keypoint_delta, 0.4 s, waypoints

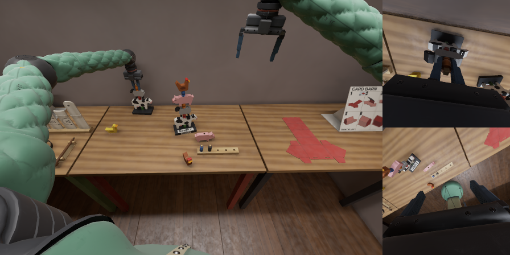R 236 192 573, 0 100 0, 96 0 -30, 110. L -385 529 932, 0 100 0, 100 0 -6, 21. Base. Camera 738, 0 70 71, 100 0 0

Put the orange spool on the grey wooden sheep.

R500500501 L500503500536500498466500502 B500500500
